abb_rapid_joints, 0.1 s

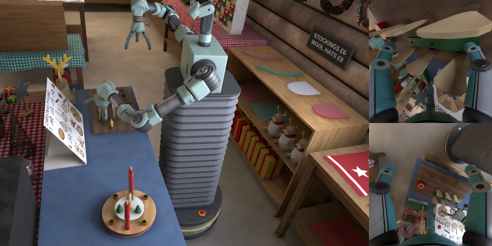R joints 126 77 -101 123 -120 134 88, 334 -391 339, 0 0 -100, 0 100 0, 142, tips 0 -82 147, 71 41 147, -71 41 147. L joints 53 11 -60 83 -145 80 152, 562 -94 83, 22 -56 -80, -39 71 -59, 142, tips 0 80 147, 71 -41 147, -71 -41 146. Torso joints 456. Base. Camera 424 1395 1066, -20 -78 -59, -98 17 10
T_ROB_R: MoveAbsJ [125.7,77.2,-100.5,123.2,-119.6,134.2,88.2], vmax, fine, tool0;
T_ROB_R: g_MoveTo 142.1;
T_ROB_R: Set_thumb [0.0,-81.8,146.7];
T_ROB_R: Set_index [70.8,40.8,146.7];
T_ROB_R: Set_middle [-70.8,40.8,146.7];
T_ROB_L: MoveAbsJ [53.4,10.7,-59.6,83.2,-145.2,80.0,151.6], vmax, fine, tool0;
T_ROB_L: g_MoveTo 142.1;
T_ROB_L: Set_thumb [0.0,80.0,147.2];
T_ROB_L: Set_index [71.0,-41.0,146.7];
T_ROB_L: Set_middle [-71.4,-41.0,146.4];
Set_torso [456.3];
Set_base [0.0,0.0,0.0];

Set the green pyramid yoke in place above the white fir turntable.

T_ROB_R: MoveAbsJ [125.7,77.1,-100.5,123.1,-119.6,134.2,88.3], vmax, fine, tool0;
T_ROB_R: Set_index [70.7,40.7,146.8];
T_ROB_R: Set_middle [-70.7,40.7,146.8];
T_ROB_L: MoveAbsJ [52.1,14.7,-58.6,85.9,-143.5,79.8,149.7], vmax, fine, tool0;
T_ROB_L: Set_thumb [0.0,90.5,143.3];
T_ROB_L: Set_index [70.7,-41.0,146.6];
T_ROB_L: Set_middle [-71.3,-41.0,146.4];
Set_base [0.0,0.1,0.0];
